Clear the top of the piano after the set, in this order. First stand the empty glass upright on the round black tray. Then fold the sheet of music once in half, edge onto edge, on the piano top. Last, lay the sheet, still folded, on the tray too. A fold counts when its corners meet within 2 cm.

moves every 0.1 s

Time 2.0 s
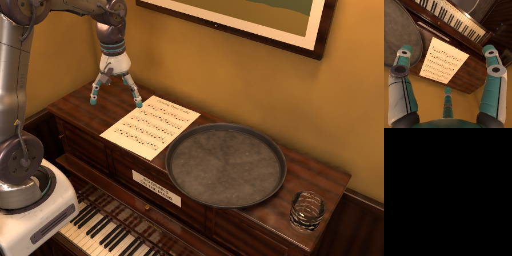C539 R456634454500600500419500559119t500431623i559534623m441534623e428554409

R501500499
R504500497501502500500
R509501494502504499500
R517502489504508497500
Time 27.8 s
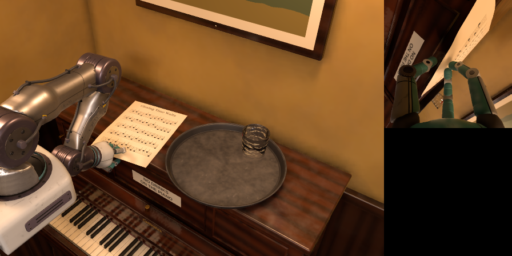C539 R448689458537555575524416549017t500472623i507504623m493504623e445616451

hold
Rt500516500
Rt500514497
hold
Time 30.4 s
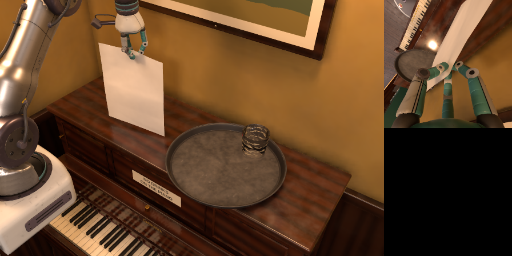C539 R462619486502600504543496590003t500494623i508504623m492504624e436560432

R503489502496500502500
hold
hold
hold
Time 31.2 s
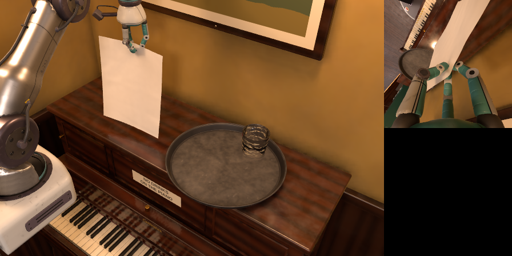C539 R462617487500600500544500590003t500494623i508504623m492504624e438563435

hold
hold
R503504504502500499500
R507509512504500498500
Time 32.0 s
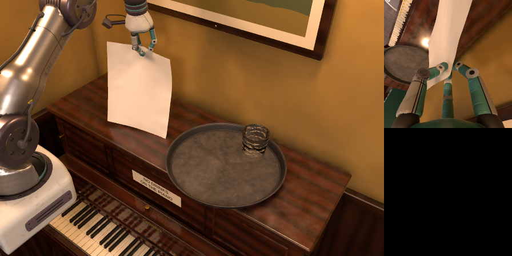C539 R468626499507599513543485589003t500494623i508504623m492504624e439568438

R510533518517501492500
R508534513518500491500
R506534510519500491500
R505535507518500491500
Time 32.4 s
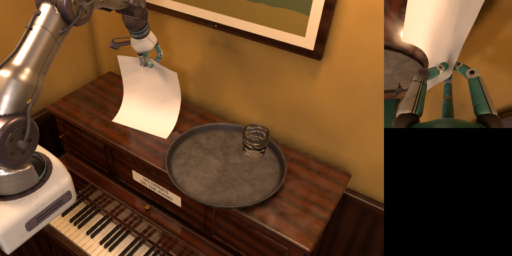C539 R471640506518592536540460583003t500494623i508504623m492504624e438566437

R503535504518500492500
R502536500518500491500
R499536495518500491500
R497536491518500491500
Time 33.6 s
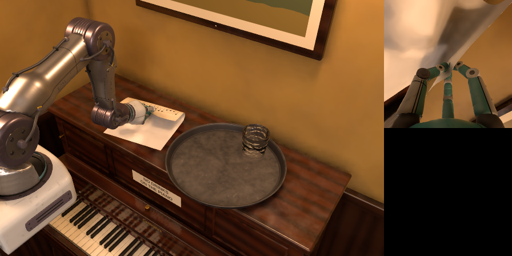C539 R467679497538548579522412543003t500494623i508504623m492504624e444593449

R498507491501500499500
R500502496
hold
hold
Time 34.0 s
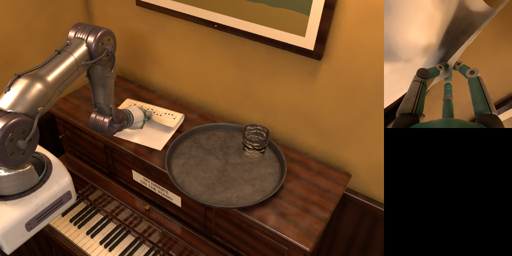C539 R466681495539547579521412542003t500494623i508504623m492504624e445596449

hold
R498500493
R494500488
R492500484500499499500
R491501482
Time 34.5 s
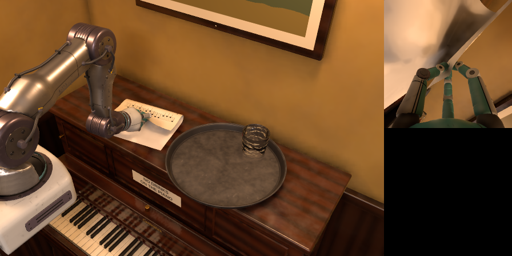C539 R464681491538547579520412543003t500494623i508504623m492504624e445596449

R491501481
R492501482
R493501484
R494501487500499499500
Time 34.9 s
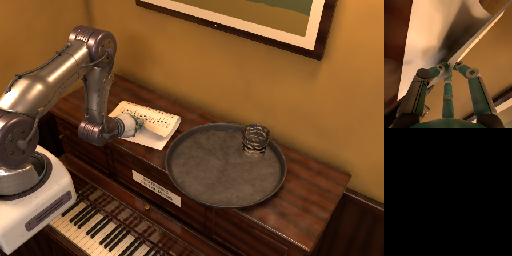C539 R460682485538547579520412543003t500494623i508504623m492504624e445598450

R496500491
hold
hold
hold
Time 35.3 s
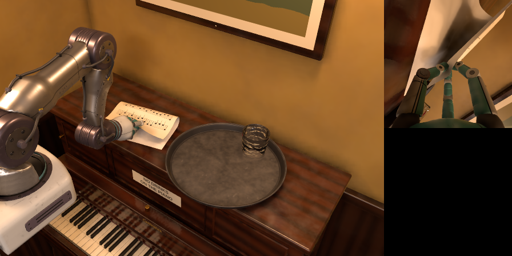C539 R459682483538547580519412543003t500494623i508504623m492504624e444599450

R501501497495500503500
R500503494490501506500
R499504491485501508500
R499505491483501509500
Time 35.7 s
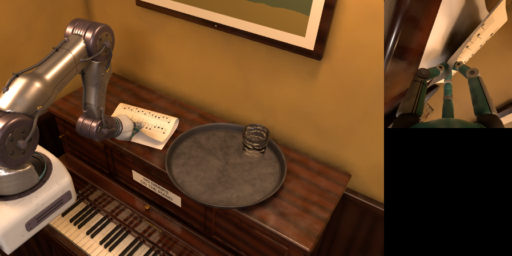C539 R459684481534561571526421556003t500494623i508504623m492504624e444593449

R500504494482500509500
R501503497482500509500
R502501499481500509500
R502500501481501510500
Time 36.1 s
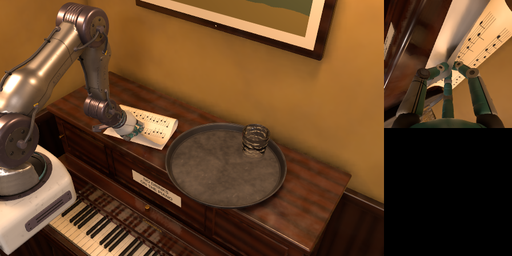C539 R459685480526581553534441573003t500494623i508504623m492504624e443583445

R502500501482501510500
R502501501482500509500
R502501501481500509500
R502501501481500509500
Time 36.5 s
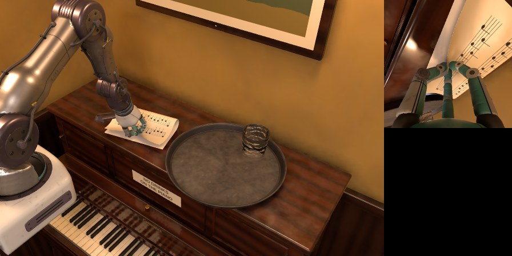C539 R459686481515594531541466585003t500494623i508505623m492504624e442578444

R501500501481500509500
R501500501482500509500
R502500501482500509500
R502501500482500509500
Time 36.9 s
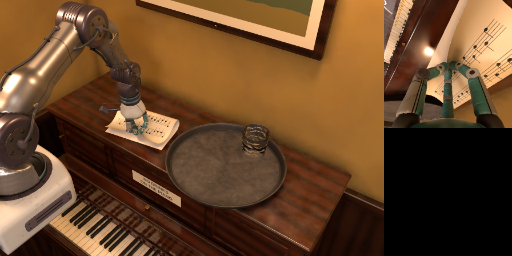C539 R459686482503600506543493590003t500494623i508505623m492504624e443582445

R501501500484500508500
R501501500487500506500
R500500499493500504500
hold
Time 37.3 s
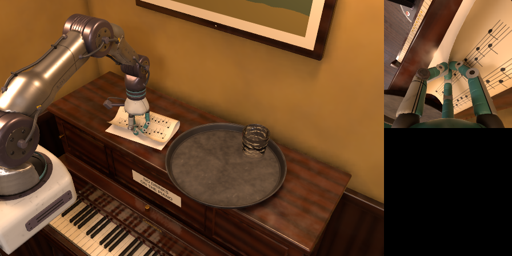C539 R459687482496599491543510590003t500494623i508505623m492504624e444590448

hold
hold
R501499498500500500500
hold
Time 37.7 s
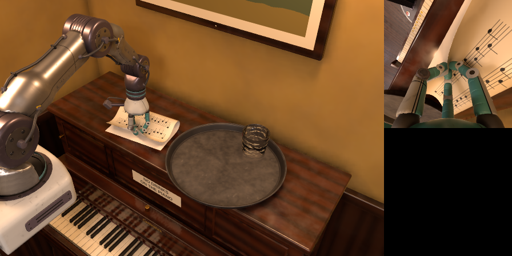C539 R459687481496599491543510590003t500494623i508505623m492504624e444590448

R500500499
hold
hold
R500501498
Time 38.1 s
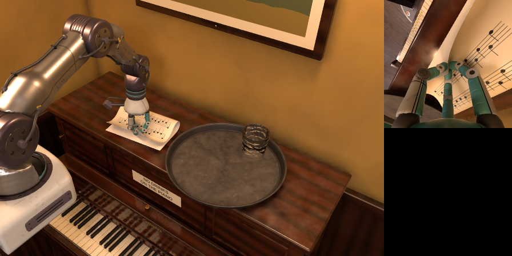C539 R459687482496599491543510590003t500494623i508505623m492504624e444590448

R500502498
R500502498
hold
hold
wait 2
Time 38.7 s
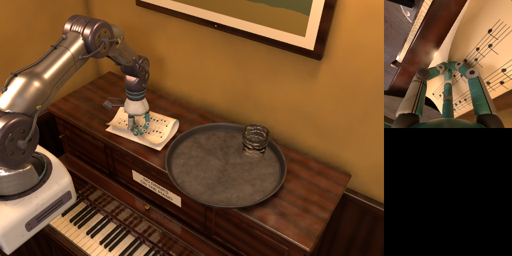C539 R459687481496599491543510590003t500493623i508504623m492504623e444591448

Rt500486500
Rt500485500
Rt500484501
Rt500480501
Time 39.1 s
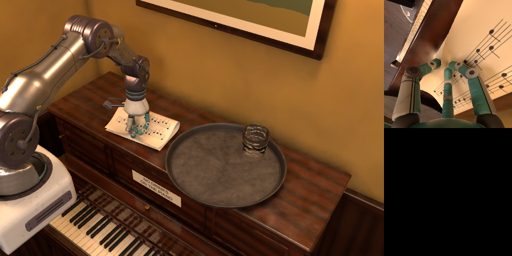C539 R459687481496599491543510590013t500477623i507504623m493504623e444591448

Rt500480500
hold
hold
hold
hold
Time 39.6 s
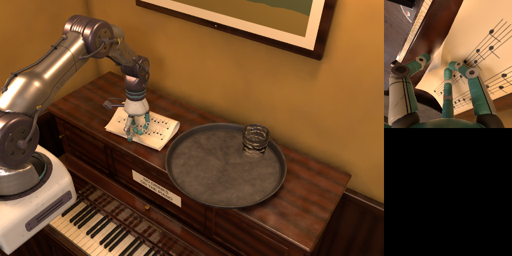C539 R459687481496599491543510590025t500459623i507504623m493504623e444591448

Rt500490500
Rt500490502
Rt500483499
Rt500476495
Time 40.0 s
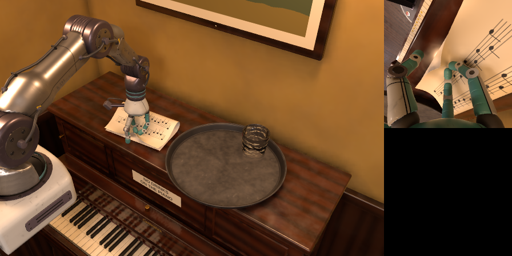C539 R459687481496599491543510590035t500445623i507504623m493504623e444591448

Rt500474491
Rt500480492
Rt500486494
Rt500491496
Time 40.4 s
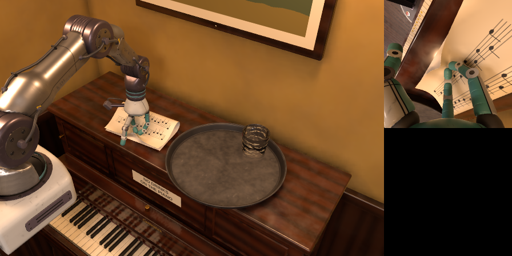C539 R459687481496599491543510590052t500419614i507504623m493504623e444591448

Rt500493497
Rt500493496
Rt500493496
Rt500493496
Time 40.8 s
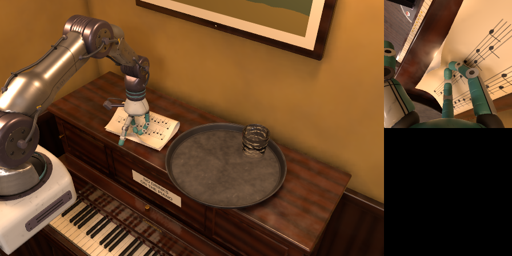C539 R459687481496599491543510590058t500410610i507504623m493504623e444591448

Rt500493495
R500501498503500499500t500493494
R500501497509500496500
R500501496513500494500t500498498
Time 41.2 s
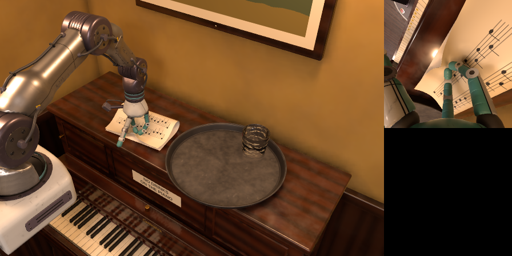C539 R459688481499600498543502590063t500402604i507504623m493504623e444588447

R500501496515500493500
R500500497512500495500t500501501
R500500498506500497500t500501501
Rt500501501
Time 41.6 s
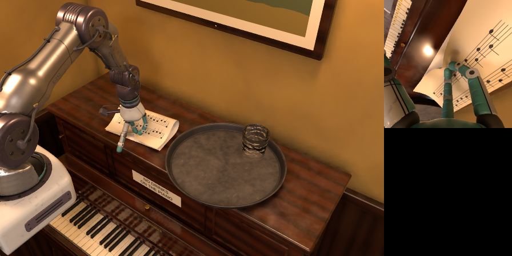C539 R459688481505599511543488589062t500403605i507504623m493504623e443583446

Rt500501500
Rt500501500
Rt500502500
hold
Rt500501500m492505500
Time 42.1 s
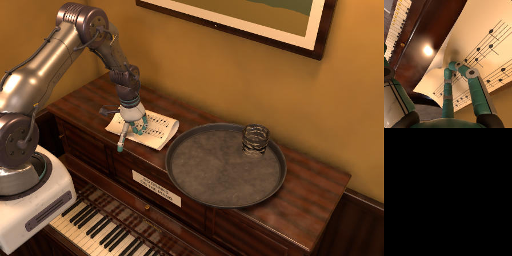C539 R459688481505599511543488589060t500407606i507504623m493504623e443583446

hold
hold
hold
hold
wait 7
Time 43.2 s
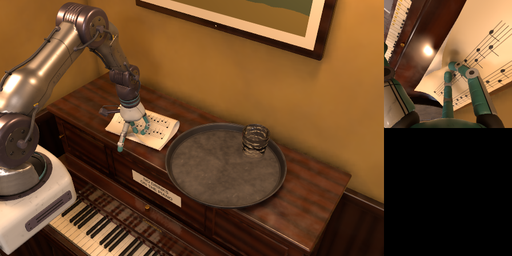C539 R459688481505599511543488589065t500407606i507504623m485508623e443583446

R501500499500497500500
R501501499500492499500
R501501499501487498500
R501500499501483497500
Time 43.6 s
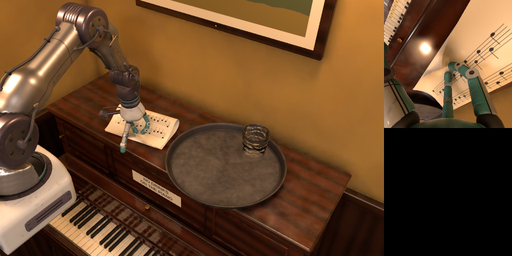C539 R459688481506599512531487594065t500407606i506504623m485509623e443583446

R502500499500481497500i502501501
R502500499500481497500i502501502
R502500499500482497500i503502502
R501501499500482497500i503502502
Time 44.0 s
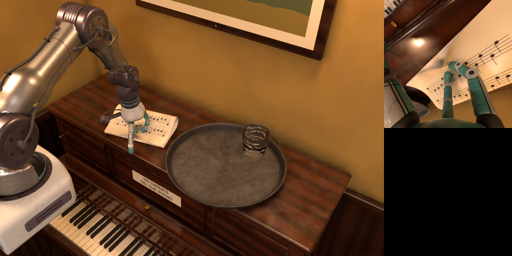C539 R459688482507599514505486599065t500407606i507504623m485509623e443582445

R501501499499481497500i503502502
R501501500499481497500
R502501500499481498500
R502501500498482498500
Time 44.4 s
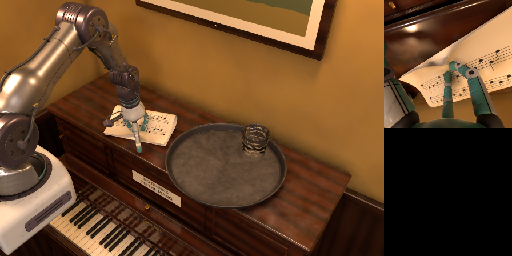C539 R459687482507599514479488597065t500407606i507504623m485509623e443582445

R502500500498482498500
R502501500497481498500
R501501500497481499500i502501501
R501501500496482499500i502501500
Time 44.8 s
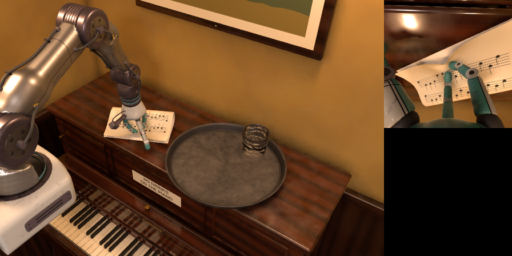C539 R459687483506599512455492589066t500407606i507504624m485509623e443583446

R501501500496483500500
R501500500497485500500i501501500
R501500500498489500500
R501500499i499500500
